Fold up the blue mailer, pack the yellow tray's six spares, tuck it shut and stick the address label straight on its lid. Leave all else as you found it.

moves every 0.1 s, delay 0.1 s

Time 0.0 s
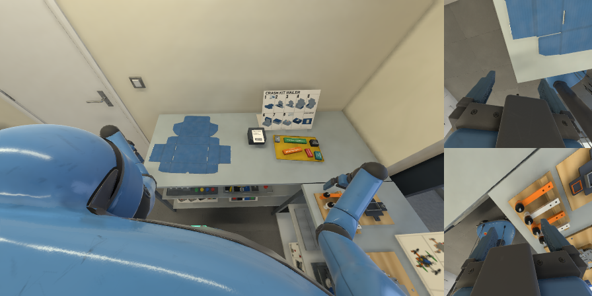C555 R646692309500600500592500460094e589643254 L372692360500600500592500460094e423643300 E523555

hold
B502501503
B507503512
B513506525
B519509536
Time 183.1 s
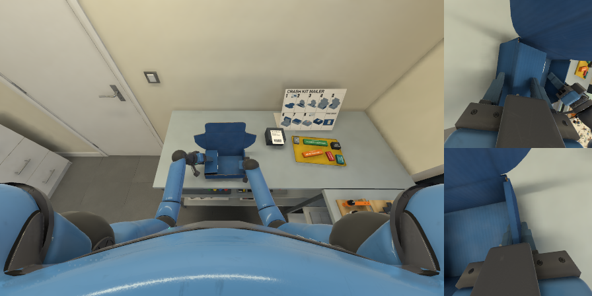C558 R537726356499587549600501501017e552656252 L479711354547582532586450501056e447656256 E500558

L503505503501499513500
L502505503502499513500
L502505503502499512500
L502505503502499512500
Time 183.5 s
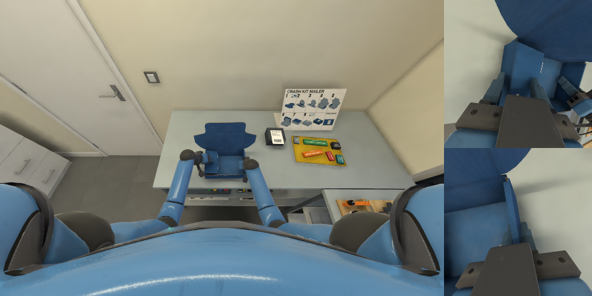C558 R537726356499587549600501501017e552656252 L480712354531588535594467501056e448656255 E500558

L501505503502500513500
L501505502501500513500
L502505502501499513500
L502505503502499513494
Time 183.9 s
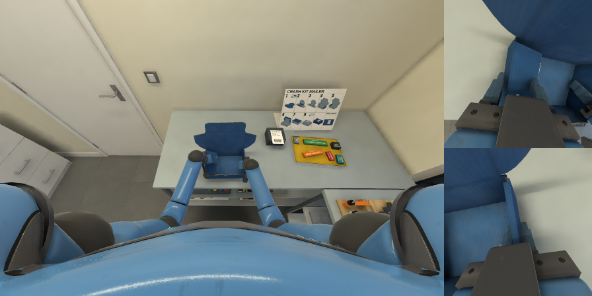C558 R537726356499587549600501501017e552656252 L480714354513592538599486501056e450656256 E500558

L501505503502500512500
L500505503503500510489
L499507504504500506500
L499509503504500502484
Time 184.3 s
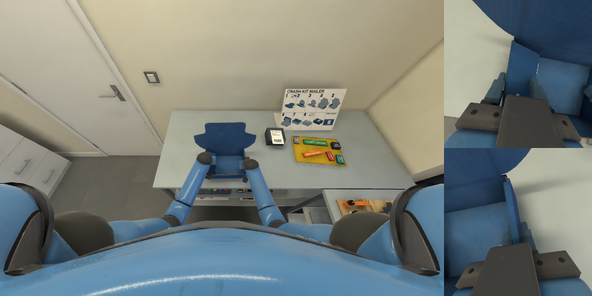C558 R537726356499587549600501501017e552656252 L480715355499590543600500501047e451656256 E500558

L500511503504500500500
L502513503503500499490
L501516503503500499490
L502518504502500498490
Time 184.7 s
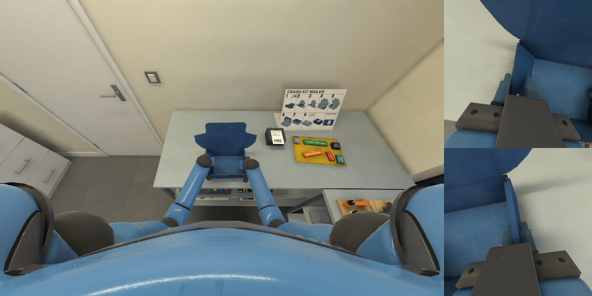C558 R538726357499587549600501501017e553656253 L478716356498587549600502501031e450656254 E500558

L501516504502499498486
L501515504502499499490
L500516504500499500490
L498515504
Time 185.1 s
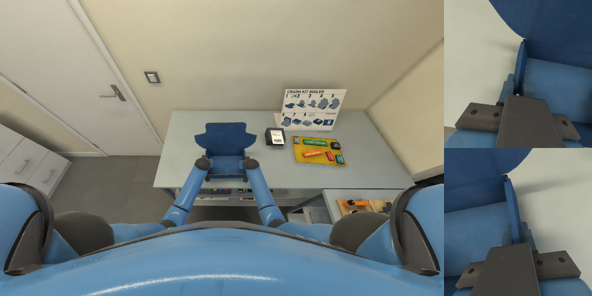C558 R538726357499587549600501501017e553656253 L476718356499586551600500501017e450656253 E500558

L499514504500499500500
L499513504
hold
hold
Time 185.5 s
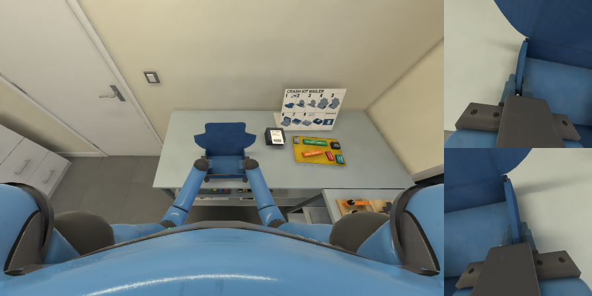C558 R537726357499587549600501501017e552656252 L475720356499585552600500501015e449656252 E500558

L500508503499500500496
L500507503499500500509
hold
hold
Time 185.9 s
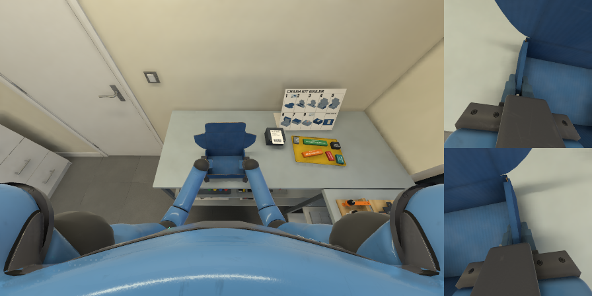C558 R537726357499587549600501501017e552656252 L475720356500586552600499501015e449656252 E500558

hold
hold
hold
L500503502499500500504
L500502502
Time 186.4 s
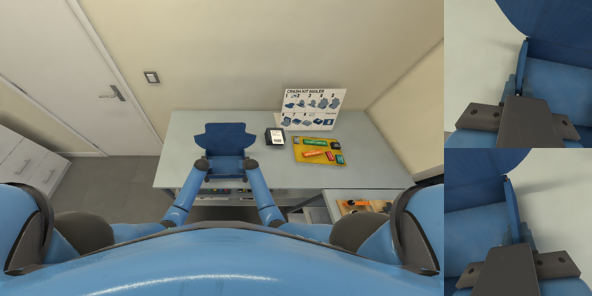C558 R537726356499587549600501501017e552656252 L475720356500586551600500501015e449656252 E500558

hold
hold
hold
hold
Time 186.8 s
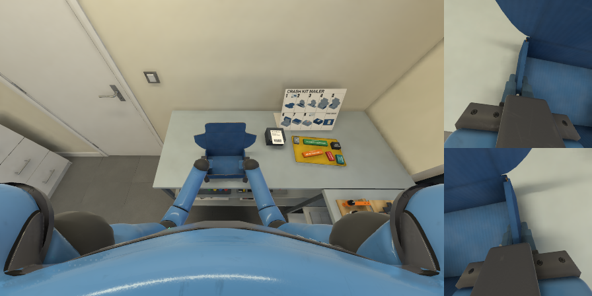C558 R537726356499587549600501501017e552656251 L475720356500586551600500501013e449656252 E500558

hold
L500503502500500500514
L501505502
L501507502
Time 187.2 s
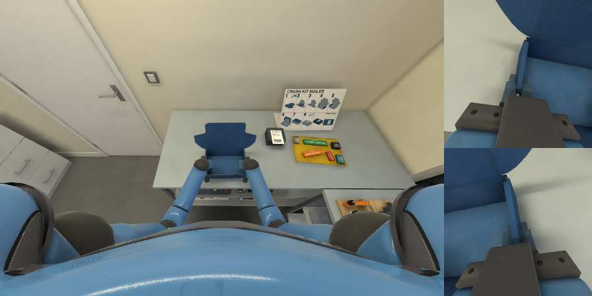C558 R537726356499587549600501501017e552656252 L475720356500586551600499501013e449656252 E500558

L501510502
L501511503500500501494
L500508503
L500507502
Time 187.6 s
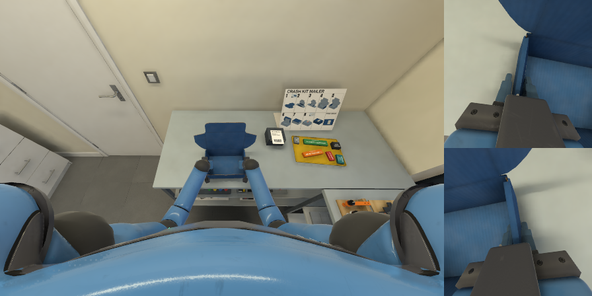C558 R537726356499587549600501501017e552656251 L475724356499586551600500501027e449656253 E500558

L500507501
L500508501
L500508501
L500509501
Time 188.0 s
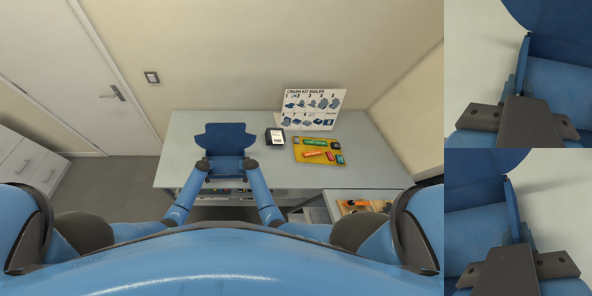C558 R537726357499587549600501501017e552656252 L475724356499586552600500501016e450656254 E500558

L500510501
L500511501
L500513501
L500514501
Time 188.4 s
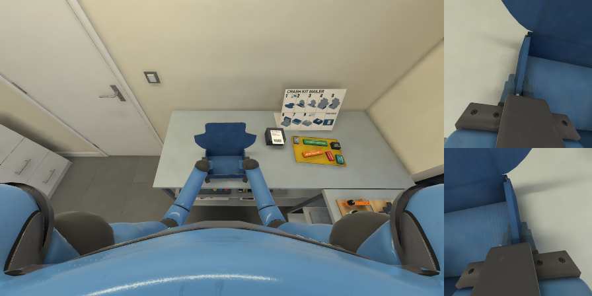C558 R537726357499587549600501501017e552656253 L475725357499586551600500502016e450656254 E500558

L500515501
L500516501
L500516501500500500504
hold
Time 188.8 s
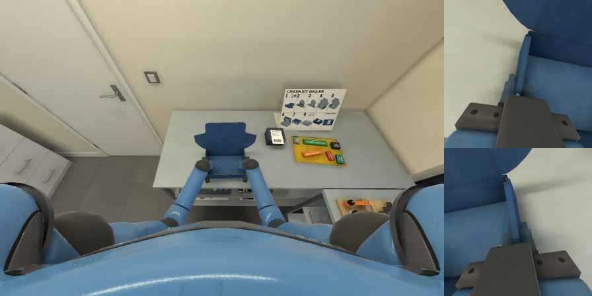C558 R537726357499587549600501501017e552656253 L475725357499586551600500502016e450656255 E500558

hold
hold
L499513502501501500497
hold
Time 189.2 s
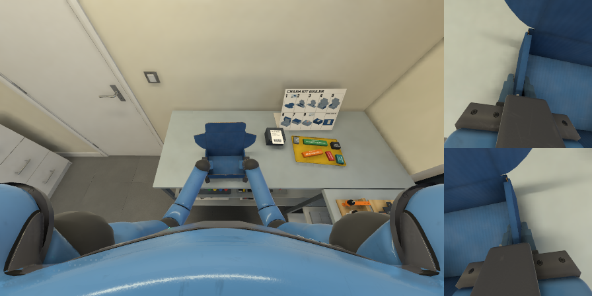C558 R537726357499587549600501501017e552656252 L475726356500587549600499501020e450656255 E500558

L499512502503500501500
hold
hold
L498511502503500501491
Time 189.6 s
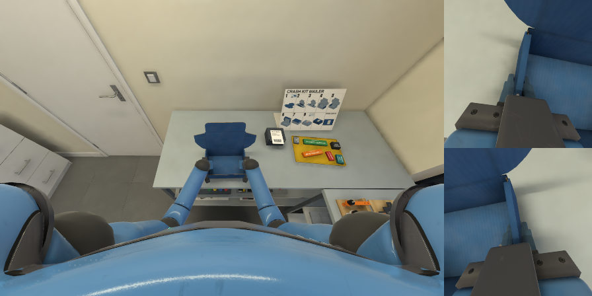C558 R537726357499587549600501501017e552656252 L476726356500587549600500501019e450656255 E500558

hold
L499510502503500501500
hold
L499510502503500501493
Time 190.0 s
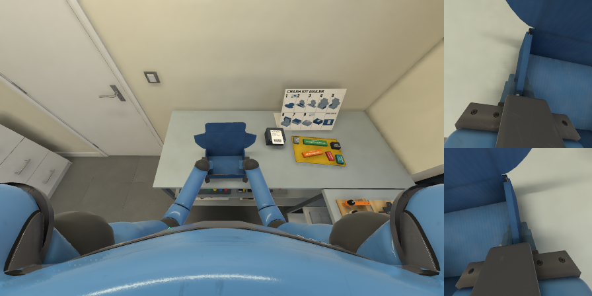C558 R537726357499587549600501501017e552656252 L475726356500587549600499502016e450656255 E500558

hold
L499510502503500501504
hold
hold
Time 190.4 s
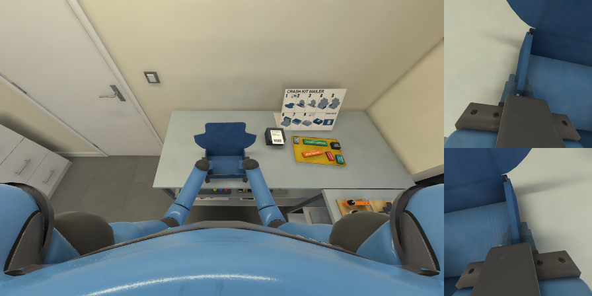C558 R537726357499587549600501501017e552656252 L475726356499587549600500502015e450656255 E500558

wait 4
L499509502503501501500
L499507502503501502500
L499505502
L499504502
L499503502503501502500
L500502502503501502504
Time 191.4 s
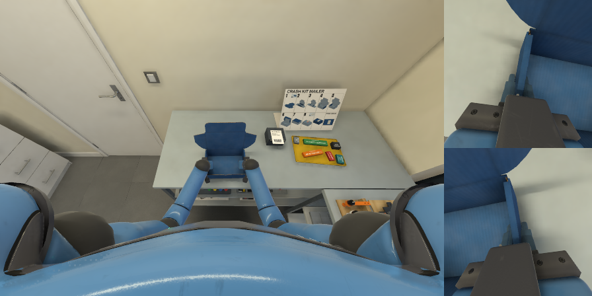C558 R537726356499587549600501501017e552656251 L475726356499587549600500502014e450656254 E500558

L500503502
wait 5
L500504502
L500506502
L499509502
L499511502
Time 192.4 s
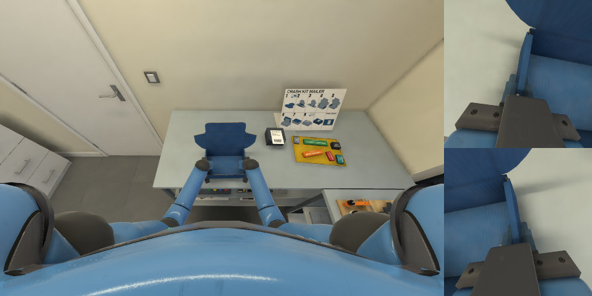C558 R537726356499587549600501501017e552656252 L475726356499587549600501501013e450656255 E500558

L499513502
L499514502
L499515502
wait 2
L499515502503500501515
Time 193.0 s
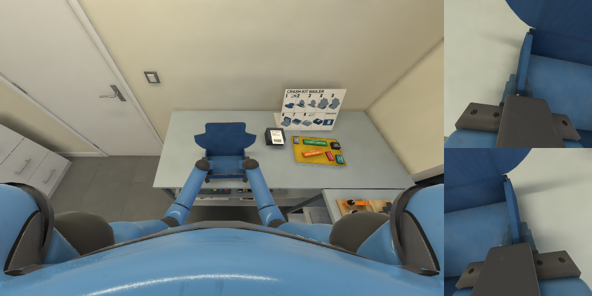C558 R537726357499587549600501501017e552656253 L475726356499587549600501501013e450656256 E500558

L499515502503500501503
hold
hold
hold
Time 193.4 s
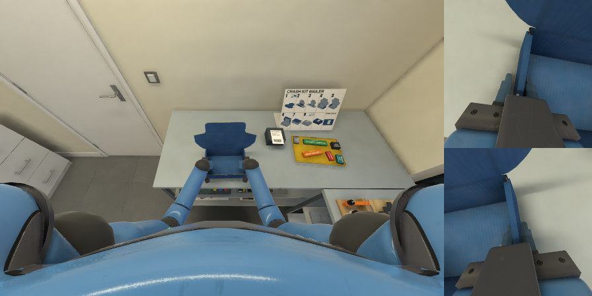C558 R537726357499587549600501501017e552656253 L475726356499587549600501501020e450656256 E500558

hold
hold
R501510500 L498512502
R500509500 L499511502
R500506501 L499507502503499501500
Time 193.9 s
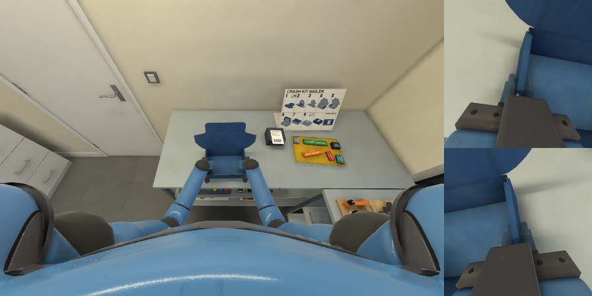C558 R537726356499587549600501501017e552656252 L475726356499587549600501501016e450656255 E500558

R500502501 L500503502503499500500
R500499501502500500500 L500499502
R500496502 L501496502503499500500
R500495502 L501495502
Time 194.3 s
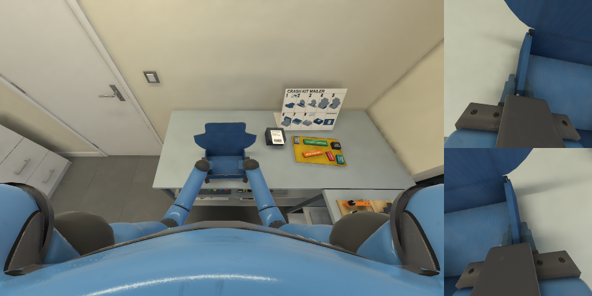C558 R537724355499587549600501501017e552656249 L475725355499587550600501502016e449656252 E500558

R499496500501500500509 L500495501502500499510
R499498499 L500497500
hold
R500500500
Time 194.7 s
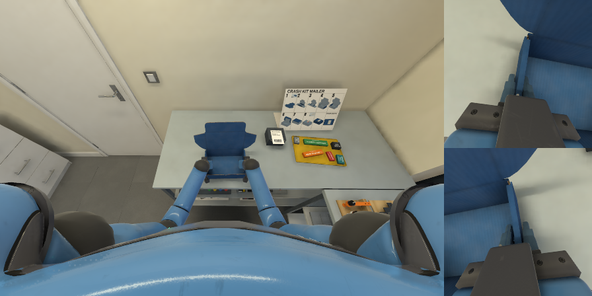C558 R537723355499587550600501501026e552656249 L475723355500586551600500501016e449656252 E500558

hold
hold
hold
hold
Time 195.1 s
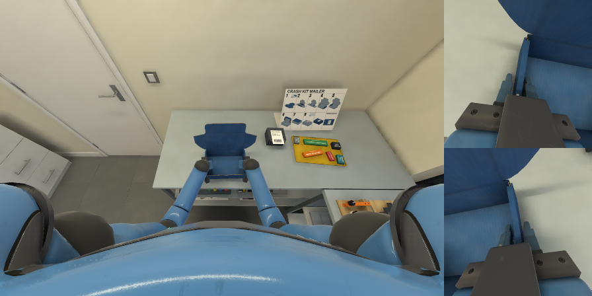C558 R537723355499586550600501501026e552656249 L475724355499586551600500502026e449656251 E500558

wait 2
R500500498 L500499498
L500499497
R499500499
hold
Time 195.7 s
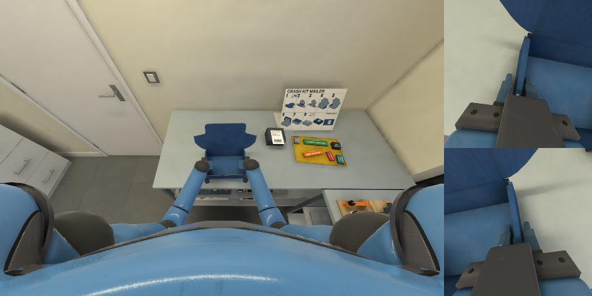C558 R537723355499586550600501501026e552656249 L475723354499586551600500502026e449656251 E500558

hold
hold
R503500499 L502500500
R507500499 L506500500
R512500500 L511499500
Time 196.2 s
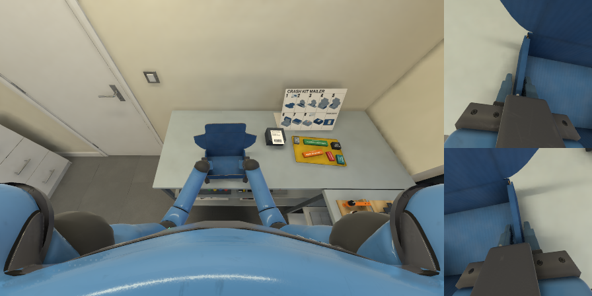C558 R538723355499587550600500501026e553656248 L476723354499586551600500502026e449656251 E500558

R516500500 L516499500
R521500500 L521500500
R524500501 L524501499
R524500501 L524500500
